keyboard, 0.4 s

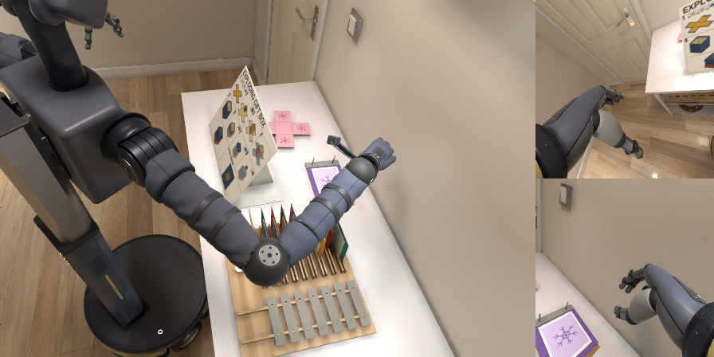R 342 745 700, 12 85 51, 72 -43 55, 34, tips 15 22 124, 24 71 126, 6 71 125, -10 40 66, -21 39 60. L -501 660 1096, 0 100 0, -66 0 -75, 96, tips 15 12 123, 21 -106 124, 4 -106 125, -13 -107 122, -28 -104 102. Base. Camera 1002, 5 78 63, 100 -6 0

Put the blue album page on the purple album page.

R> a16 f26 s56 i4 e1 j14
